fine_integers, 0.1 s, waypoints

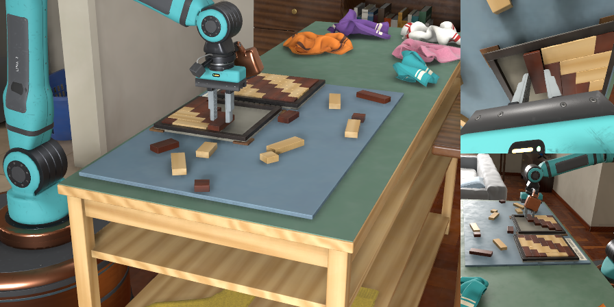R 625 -150 45, 0 0 -100, -97 24 0, 29. Camera 938 -1744 612, -17 91 -38, 98 18 -1
62492,-15023,4507,-19373,24683,45,2860

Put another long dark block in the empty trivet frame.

62114,-15233,4173,-19369,24678,35,0
